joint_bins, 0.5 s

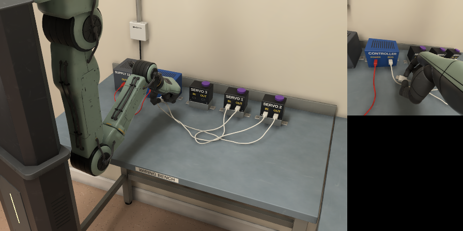R joints -12 -6 130 -1 -81 32, 516 126 72, 9 33 -94, 97 -24 1, 3, tips 21 40 129, 25 70 132, 8 54 76, -14 51 67. Torso joints 668. Base. Camera -447 -807 861, 63 56 -54, 67 -74 0

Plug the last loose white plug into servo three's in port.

112 141 115 72 117 200 0 128 128 128 128 128 128 128 128 128 128 128 128 128 128 128 128
